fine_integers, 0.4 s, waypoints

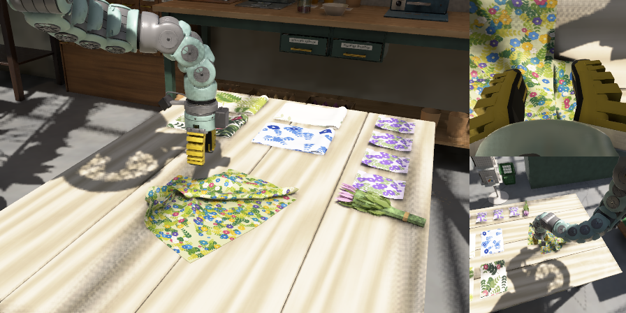R 524 69 76, 0 1 -100, 61 79 1, 47. Camera 233 -797 513, 35 83 -44, 92 -39 2
52446,6851,7619,10101,29734,110,4653

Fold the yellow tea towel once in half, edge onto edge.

49518,9572,5279,13419,28400,-37,4514
